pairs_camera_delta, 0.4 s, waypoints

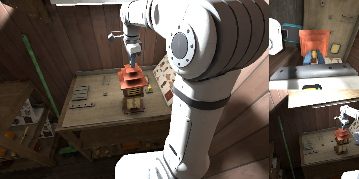R -13 -132 606, 0 69 73, -32 -69 65, 18. Head -6 46. Camera 722, 0 -69 -72

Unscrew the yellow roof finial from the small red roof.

position x=+1 y=+0 z=-1 rotation rx=+0.0 ry=-5.2 rz=-5.6 grip=-18 | head pan=+0.0 tilt=-0.1
